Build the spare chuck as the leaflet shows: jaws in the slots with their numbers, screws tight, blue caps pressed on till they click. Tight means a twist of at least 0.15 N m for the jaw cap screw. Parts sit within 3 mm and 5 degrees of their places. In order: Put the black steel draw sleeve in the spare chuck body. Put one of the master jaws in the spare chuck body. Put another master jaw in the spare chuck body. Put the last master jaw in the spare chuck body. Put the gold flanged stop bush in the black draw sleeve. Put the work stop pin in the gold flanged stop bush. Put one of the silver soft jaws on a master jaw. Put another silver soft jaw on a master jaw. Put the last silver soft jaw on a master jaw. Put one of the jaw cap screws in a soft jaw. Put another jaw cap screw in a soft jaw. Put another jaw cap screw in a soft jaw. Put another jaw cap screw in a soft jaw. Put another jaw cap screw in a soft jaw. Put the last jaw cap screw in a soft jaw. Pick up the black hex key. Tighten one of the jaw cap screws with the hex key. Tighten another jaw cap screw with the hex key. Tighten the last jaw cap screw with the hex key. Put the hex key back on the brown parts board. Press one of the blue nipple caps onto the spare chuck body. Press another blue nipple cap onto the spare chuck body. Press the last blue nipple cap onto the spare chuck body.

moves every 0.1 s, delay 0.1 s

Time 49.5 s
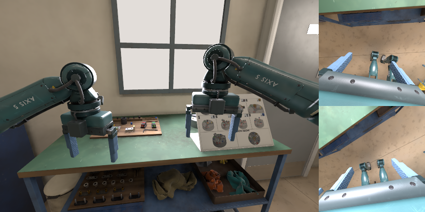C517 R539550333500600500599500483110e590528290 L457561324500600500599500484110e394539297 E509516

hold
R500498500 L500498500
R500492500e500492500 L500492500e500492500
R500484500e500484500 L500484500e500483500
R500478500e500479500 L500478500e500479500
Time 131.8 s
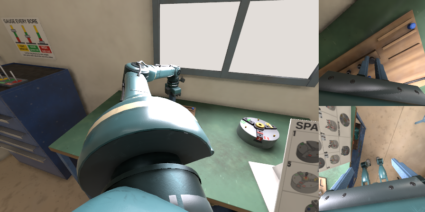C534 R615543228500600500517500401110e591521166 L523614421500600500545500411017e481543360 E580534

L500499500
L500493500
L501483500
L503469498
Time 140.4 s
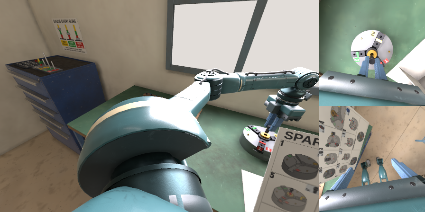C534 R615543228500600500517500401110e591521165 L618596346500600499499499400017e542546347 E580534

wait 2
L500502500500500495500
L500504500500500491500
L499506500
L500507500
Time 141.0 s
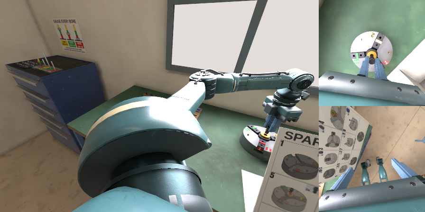C534 R615543228500600500517500401110e591521165 L618597346508600499499499400017e538548350 E580534

L501506500
L501504501
L500502501
L499501500
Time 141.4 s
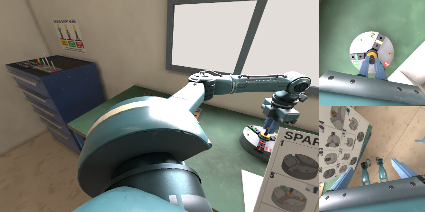C534 R615543228500600500517500401110e591521165 L618599346508600499499499400017e538549350 E580534

hold
L499500499
hold
hold
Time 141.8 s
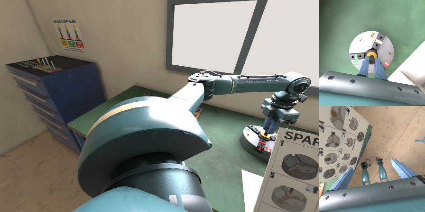C534 R615543228500600500517500401110e591521165 L618599346508600499499499400017e538549350 E580534

L501500500
hold
hold
L500500501
L500503501
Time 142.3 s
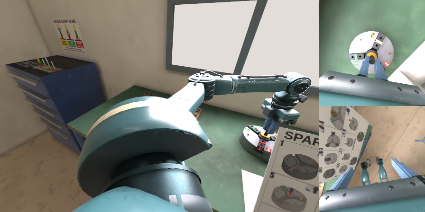C534 R615543228500600500517500401110e591521165 L618600346508600499499499400017e538549350 E580534

L499507500
L499510500
L500511500e499501500
L500509500e499500500
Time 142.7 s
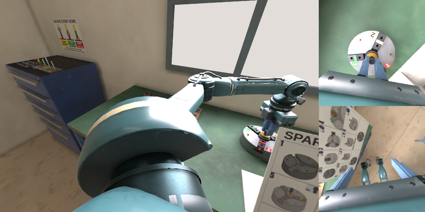C534 R615543228500600500517500401110e591521165 L618604346508600499499499400017e538550350 E580534

L500506500
hold
hold
hold
L500501500500500500525
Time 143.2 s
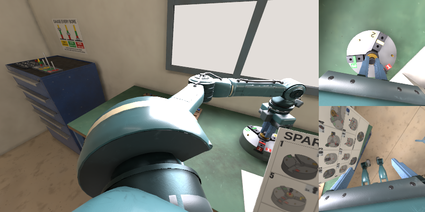C534 R615543228500600500517500401110e591521165 L618605346508600499499499400017e538550350 E580534

hold
hold
hold
hold
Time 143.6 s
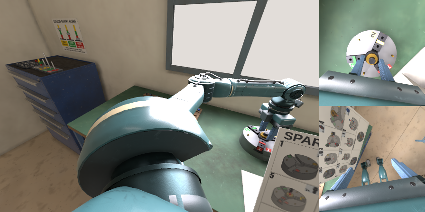C534 R615543228500600500517500401110e591521165 L618605346508600499499499400042e538550350 E580534

L500500500
L500495500
L499487500
L489482505
L472481513
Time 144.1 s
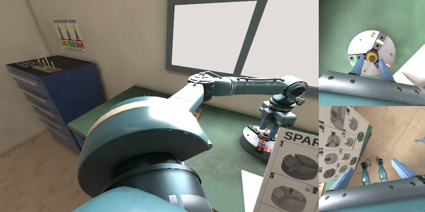C534 R615543228500600500517500401110e591521165 L616601347508600499499499400042e536549351 E580534

L456487520500501500500
L447497524500501501500
L443504525500501502500
L442505525
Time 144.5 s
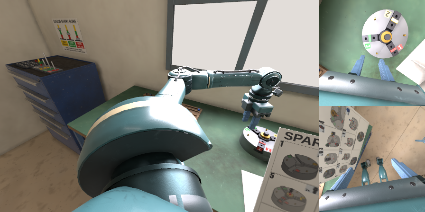C534 R615543228500600500517500401110e591521165 L594598357507600500498500400042e515547360 E580534

L442505526500502501500
L442504526
L442504526500501502500
L443504526
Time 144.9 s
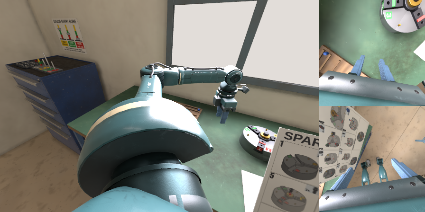C534 R615543228500600500517500401110e591521165 L569600369506600500496500400042e490544362 E580534

L443505526499501501500e451492493
L442505526500501501500e454495489
L442504526500501501500
L443504526500501502500
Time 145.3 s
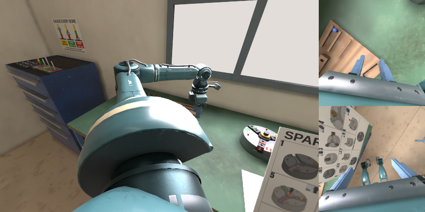C534 R615543228500600500517500401110e591521165 L543601381505600499494500400042e469540357 E580534

L443505526500501502500
L443504526500501501500
L442504527500501501500e470497482
L442504526500501501500e476498484
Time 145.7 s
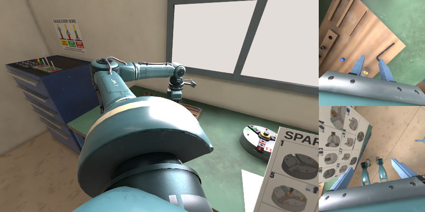C534 R615543228500600500517500401110e591521165 L518603393503600499493499400042e455538350 E580534

L443505526501501502500e480500486
L442504527501501502500
L442504527
L442505526500501501500
